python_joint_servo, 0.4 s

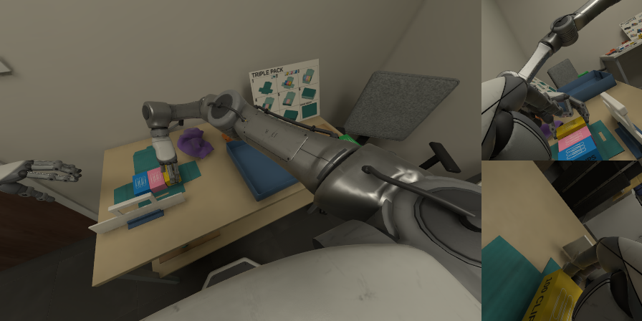R joints 87 4 -111 29 -31 94 20, 592 105 42, -3 25 -97, -99 -11 0, 89, tips 10 -2 135, 26 104 136, 7 104 136, -11 45 64. L joints 32 71 -22 81 142 -88 -72, 547 401 151, -12 -50 -85, -10 86 -49, 104, tips 9 10 133, 25 -112 135, 6 -112 136, -11 -113 131. Torso joints 674. Base. Camera 128 -23 587, 59 -23 -78, -36 -93 0
right.servo_j([1.511, 0.078, -1.941, 0.510, -0.545, 1.644, 0.348])
right.gripper.move(0.089)
right.move_thumb(0.010, -0.002, 0.135)
right.move_index(0.026, 0.104, 0.136)
right.move_middle(0.007, 0.104, 0.136)
right.move_ring(-0.011, 0.045, 0.064)
left.servo_j([0.564, 1.242, -0.381, 1.405, 2.470, -1.541, -1.256])
left.gripper.move(0.104)
left.move_thumb(0.009, 0.010, 0.133)
left.move_index(0.025, -0.112, 0.135)
left.move_middle(0.006, -0.112, 0.136)
left.move_ring(-0.011, -0.113, 0.131)
torso.move(0.674)
base.move(0.000, 0.000, 0.000)

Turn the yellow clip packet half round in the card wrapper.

right.servo_j([1.557, 0.160, -1.900, 0.647, -0.544, 1.606, 0.445])
right.gripper.move(0.074)
right.move_thumb(0.007, 0.024, 0.135)
right.move_index(0.025, 0.091, 0.137)
right.move_middle(0.007, 0.090, 0.135)
right.move_ring(-0.011, 0.046, 0.062)
left.servo_j([0.564, 1.241, -0.381, 1.403, 2.470, -1.542, -1.257])
left.move_middle(0.006, -0.112, 0.135)
